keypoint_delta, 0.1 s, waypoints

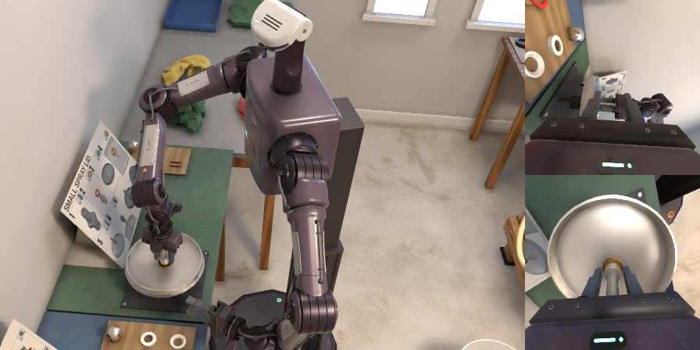R -229 1365 1040, 0 100 0, 94 0 -35, 39. L -126 1315 840, -89 0 46, 0 -100 0, 41. Base. Camera 1476, 4 69 72, 100 -5 0

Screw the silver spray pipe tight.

R501500500499500461501500537 L500501501500498499499498500 B500500500
